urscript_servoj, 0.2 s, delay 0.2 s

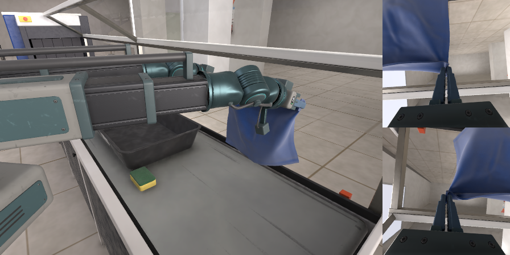R joints 63 79 78 39 -27 -43, 459 -826 333, 66 -66 -36, 71 71 0, 4. L joints -55 191 192 -24 -23 26, 654 -634 334, 65 -67 -35, 71 70 -1, 4. Torso joints 680. Camera -139 -611 529, 90 13 -42, 13 -99 -1
servoj([1.1021, 0.079, 0.078, 0.6820, -0.4728, -0.7452]) # right
rq_move(243) # right
servoj([-0.9633, 0.191, 0.192, -0.4161, -0.3942, 0.4556]) # left
rq_move(243) # left
set_torso([0.680])

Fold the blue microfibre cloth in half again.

servoj([1.1107, 0.072, 0.071, 0.6953, -0.4772, -0.7604]) # right
rq_move(237) # right
servoj([-0.9666, 0.184, 0.185, -0.4269, -0.3943, 0.4663]) # left
rq_move(255) # left
